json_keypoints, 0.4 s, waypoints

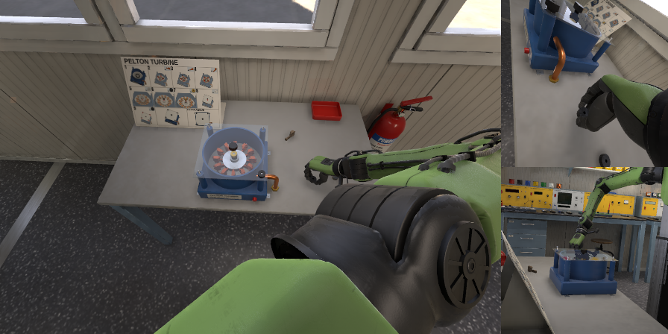R 280 -473 70, 2 0 -100, 100 8 2, 17, tips 15 30 124, 23 61 125, 5 63 125, -10 42 56. Base. Head -37 57. Camera 105 -43 778, 43 -33 -84, -61 -80 0
{"arm": {"points": [278.4, -472.9, 190.5, 261.9, -474.3, 70.2, 298.7, -471.4, 70.8], "thumb": [15.3, 30.1, 124.3], "index": [23.3, 61.3, 125.2], "middle": [5.4, 62.6, 125.2], "ring": [-10.2, 42.2, 55.7]}, "base": [0.0, 0.0, 0.000], "head": [-0.651, 1.001]}

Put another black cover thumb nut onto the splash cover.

{"arm": {"points": [322.5, -471.6, 224.8, 317.5, -473.8, 104.5, 339.3, -470.5, 105.5], "thumb": [17.1, 50.5, 117.5], "index": [21.8, 51.3, 121.9], "middle": [5.8, 53.0, 121.2], "ring": [-10.2, 43.2, 55.7]}}
